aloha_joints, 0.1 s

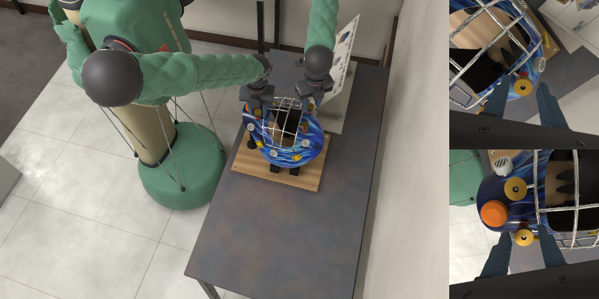R joints 140 29 -138 131 116 -51 154, 553 -101 1010, 0 0 -100, 98 19 0, 36. L joints 104 28 -100 106 -79 83 -152, 711 -12 1012, -1 0 -100, 75 67 -1, 36. Torso joints 615. Base. Camera 880 -822 2044, -30 44 -85, 90 43 -10
[1.818, 0.487, -1.751, 1.856, -1.378, 1.449, -2.647, 0.33, 2.445, 0.500, -2.412, 2.295, 2.024, -0.895, 2.685, 0.33, 0.615, 0.000, 0.000, 0.000]

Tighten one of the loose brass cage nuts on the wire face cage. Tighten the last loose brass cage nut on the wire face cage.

[1.820, 0.487, -1.752, 1.857, -1.378, 1.449, -2.641, 0.31, 2.447, 0.501, -2.412, 2.296, 2.025, -0.897, 2.683, 0.31, 0.615, 0.000, 0.000, 0.000]
